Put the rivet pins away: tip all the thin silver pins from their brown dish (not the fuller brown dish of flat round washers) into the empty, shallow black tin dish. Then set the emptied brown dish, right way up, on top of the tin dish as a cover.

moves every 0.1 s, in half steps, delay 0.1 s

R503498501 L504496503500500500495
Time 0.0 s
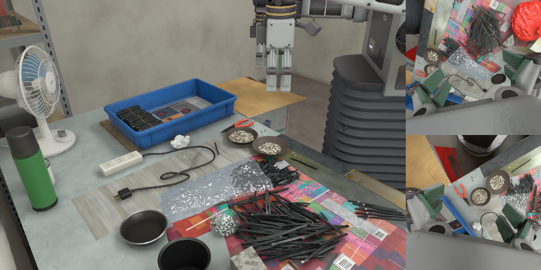C530 R552601550500600500484500401112e596569637 L542574437499600500484500401112e637538405

L500510504499506503500
L494534510497514508487
R502496504 L490556515497522511500
L487568518497526515491
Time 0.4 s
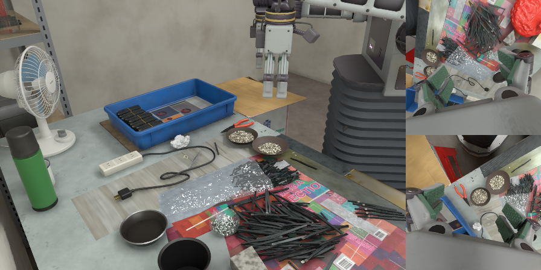C530 R552601550500600500484500401112e595569637 L541581438495600499475498403099e637542404

L488576520497530515500
L490580523498532517490
L493580526496534518500
R503498501 L497580529496534518490
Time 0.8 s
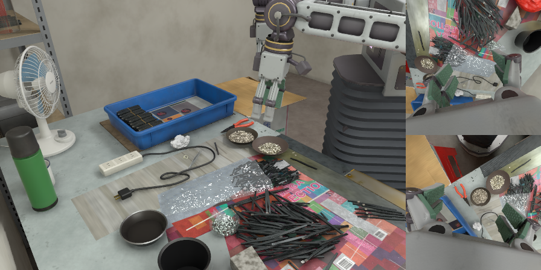C530 R552601550500600500484500401112e596569637 L538599443483599499455491411082e638555400

L500574530496532518500
L500566530498530517500
L504564529497530515492e507610501
L510566531497530515500e517598507
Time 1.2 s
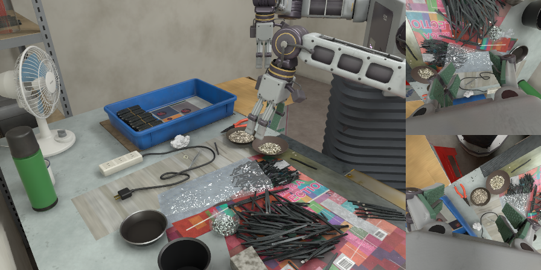C530 R552601550500600500484500401112e596569637 L537614449471596502437482424066e639580398

L512568532495532516491e525590509
L511564535496534518500e531580511
L512562536496534518491
L516560539496532518500
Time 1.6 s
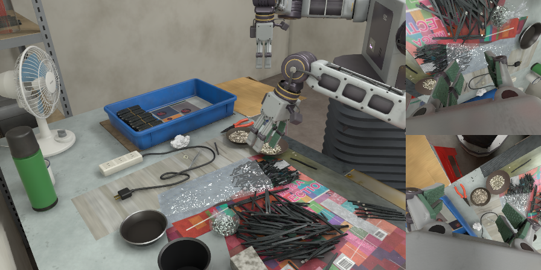C530 R552601550500600500484500401112e596569637 L539629455461592507424472442049e645598401

L519558540496532518491
L520554539496534518500
L520548539496534518491
L523546540496534518500
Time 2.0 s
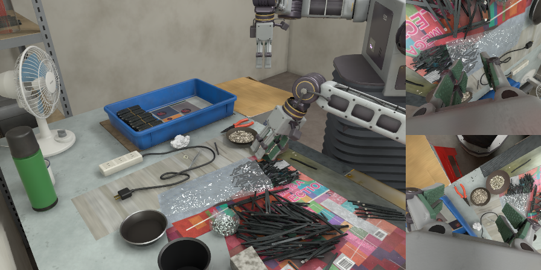C530 R552601550500600500484500401112e595569637 L542641463452586515416460463032e655608403

L524542542496532518493
L527538542498532517500
L527536542498534517500
L529532541496534518500
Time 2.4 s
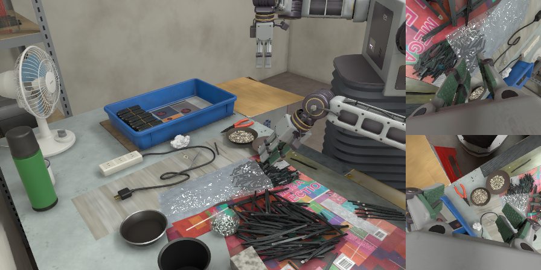C530 R552601550500600500484500401112e595569637 L547650472446580525416448485025e664612405

L528528540496534518500
L529524541496534518500
L530520541496534518503
L530516541498532517503
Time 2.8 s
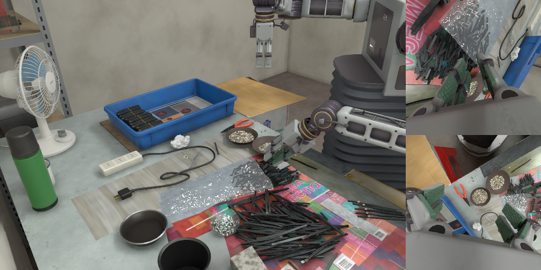C530 R552601550500600500484500401112e595569637 L553656480444574536422437508028e670612406

L529512539497532515496
L531508538495534516500
L530506536496534518500
L529502534498532517500
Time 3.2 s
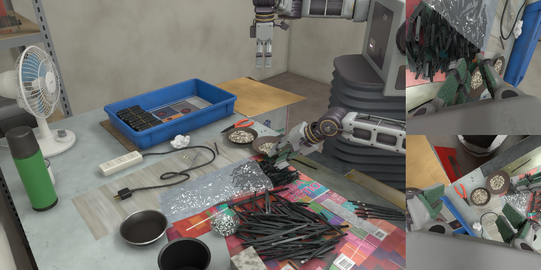C530 R552601550500600500484500401112e595569637 L558659488445569547435429527024e673608404

L528498533497532515500
L525494530497530515500
L523494526497528515500
L522492525498526513500e488480490
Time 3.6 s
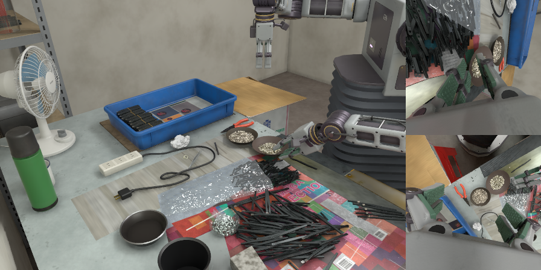C530 R552601550500600500484500401112e595569637 L563659495449564557451423542024e672602401

L520490521497522511500e494492497
L516490517498518510500e498502501
L514492513499514507500e498502501
L509494509500508504500e496500500
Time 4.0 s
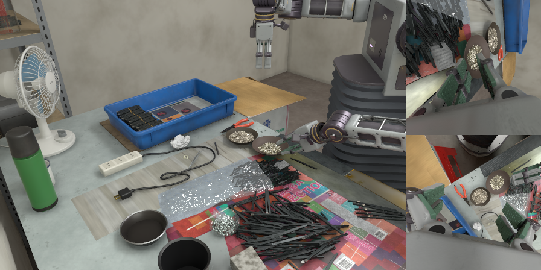C530 R552601550500600500484500401112e595569637 L567658498453562563462421549024e672601401

Le496500500
hold
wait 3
L503494501
L504494503
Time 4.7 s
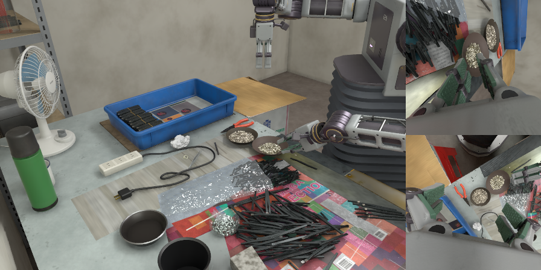C530 R552601550500600500484500401112e595569637 L567657498453561564464421549024e672601401

hold
hold
L506506499
L509518500
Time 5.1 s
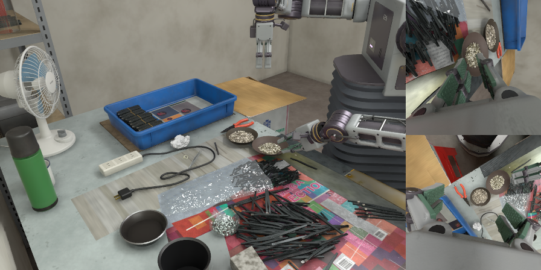C530 R552601550500600500484500401112e595569637 L567657499453561564464421549024e673601401

L506528503
L499530507
L493526513
L490520516497502499500
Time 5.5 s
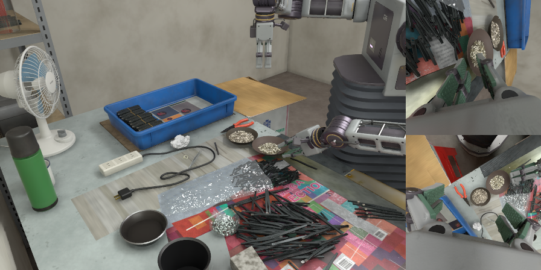C530 R552601550500600500484500401112e595569637 L567664499453561564464421549024e669603401

L490510519
L490504519500500500500
L491498518
L494496514
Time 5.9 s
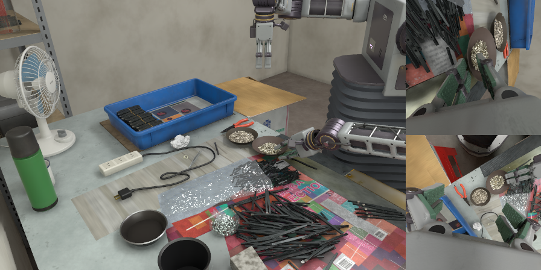C530 R552601550500600500484500401112e595569637 L565666503454561564464421550024e665606402

L497496508
hold
hold
L503496501500500500496
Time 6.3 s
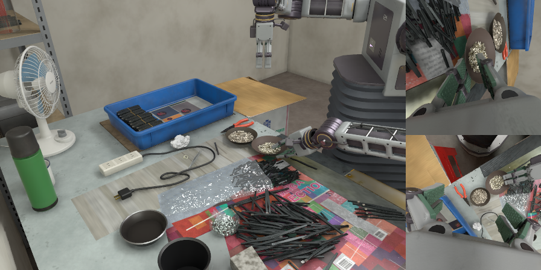C530 R552601550500600500484500401112e595569637 L564666504454562564464421550024e664607403

hold
L503496501500500500479
L504500498
L505504497
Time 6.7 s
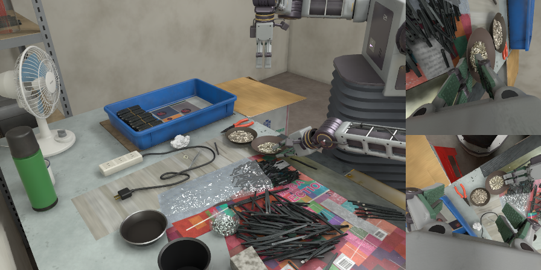C530 R552601550500600500484500401112e595569637 L564666504454562564463421550007e664606403

L504502498
hold
hold
hold
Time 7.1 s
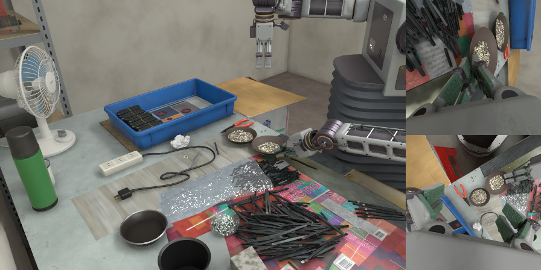C530 R552601550500600500484500401112e595569637 L564667504454562564463421550006e664606402

hold
hold
hold
hold
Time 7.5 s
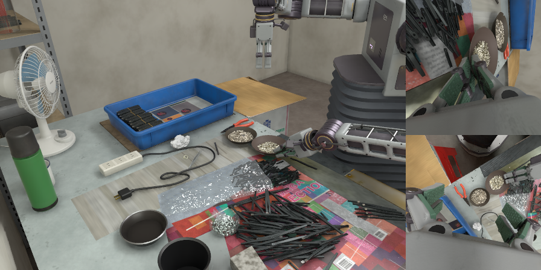C530 R552601550500600500484500401112e595569637 L564667504454562564463421550006e664606402

L499470498
L494444492500496500500
L482424478500492500500
L468416465501486502500e518496500
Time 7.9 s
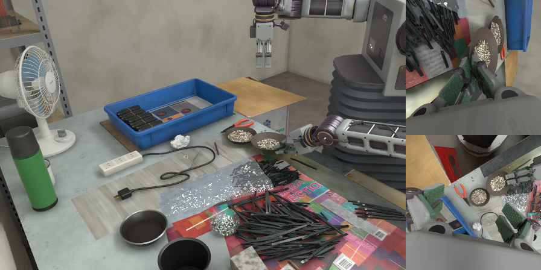C530 R552601550500600500484500401112e595569637 L563660502453562563462421549006e665603401

L452420451501480502500
L439434440501474502500
L430450431500472500500
L425460426500470500500
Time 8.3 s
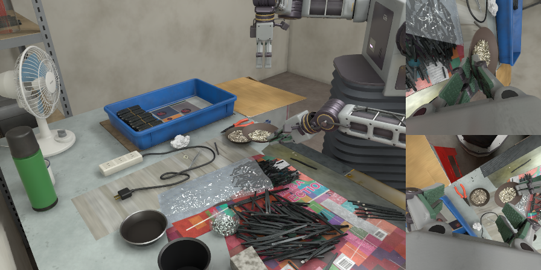C530 R552601550500600500484500401112e595569637 L552645491444562555455421543007e667605402

L424468425501470502500
L423476423501468502500
L423484423500468500500
L421488424500470500500
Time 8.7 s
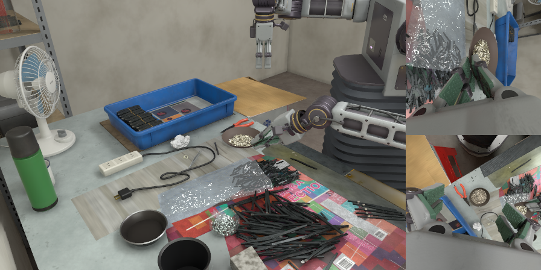C530 R552601550500600500484500401112e595569637 L536640475433562540447422531007e662605402

L420492425501470502500
L422496428501470502500
L430498435501472502500
L438500442498476501500e450472495
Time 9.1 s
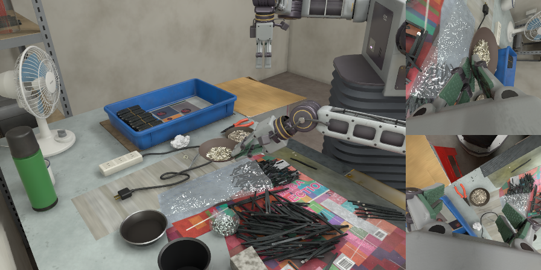C530 R552601550500600501484501401112e595569637 L519639459425562525441421518007e652604402

L443502447498478501500e452478498
L444502450501480502500e455496505
L448504453501480502500
L453506457500482500500
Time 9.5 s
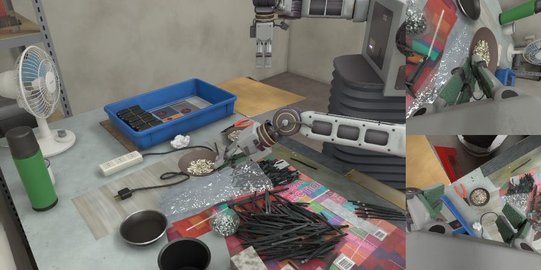C530 R552601550500600501484501401112e595569637 L506641448422562513439421508007e643602402

L458504463500484500500
L471502475499490503500
hold
hold
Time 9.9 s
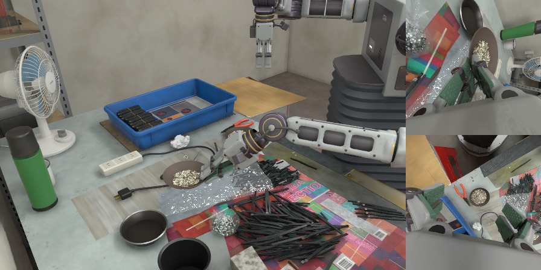C530 R552601550500600500484501401112e596569637 L498642441421562504438421502007e639606405

L504496503500500500500
hold
hold
hold
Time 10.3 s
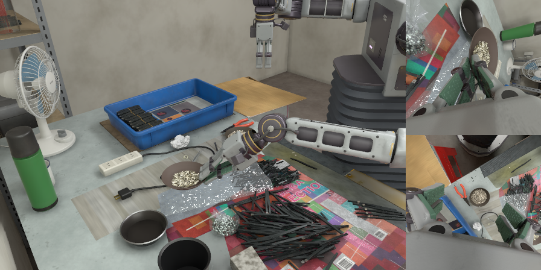C530 R552601550500600500484500401112e596569637 L498642441422562504438421502006e638607405

L485498485494494501500
L467502468486486499500
L455506458478484496500
L453506457472484494500
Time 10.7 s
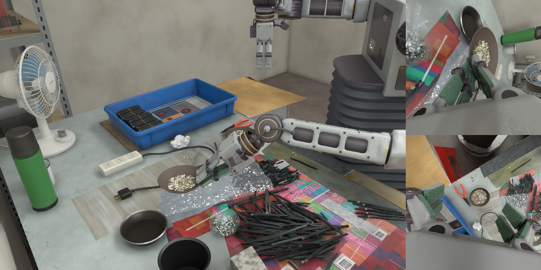C530 R552601550500600500484500401112e595569637 L493644436423563494437423503007e632611409

L455506458469486492500
L458504459468486490500
L461506460467486488500
L460506462465486489500
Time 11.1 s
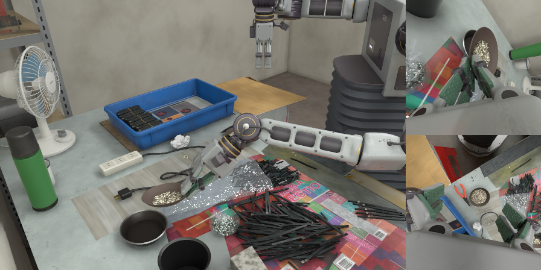C530 R552601550500600501484501401112e595569637 L483646426430565471430430512007e619615418

L461508464466490486500
L462506466467494485500
L468506469467496485500
L474504476468500487500
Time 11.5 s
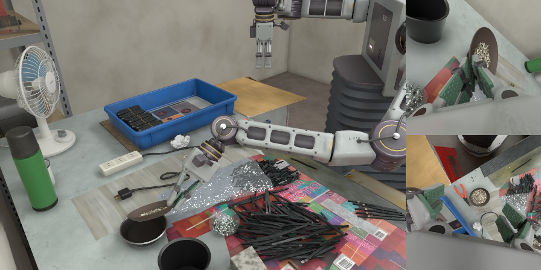C530 R552601550500600501484501401112e596569637 L474649418440562450422442522007e607616428

L486500487473502487500
L498496496478502489500
L502494504481500490500
L502496504482500491500
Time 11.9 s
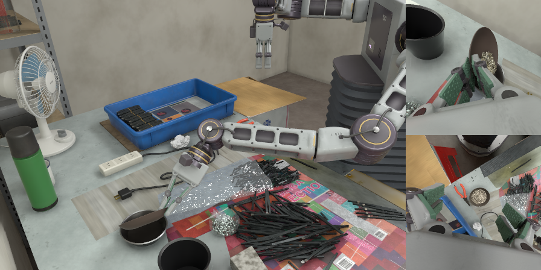C530 R552601550500600500484501401112e596569637 L471651416445558439417455532007e602615433

L502494504483500493500
L504494503482502491500
L503488501482500491500
L503486501483500493500
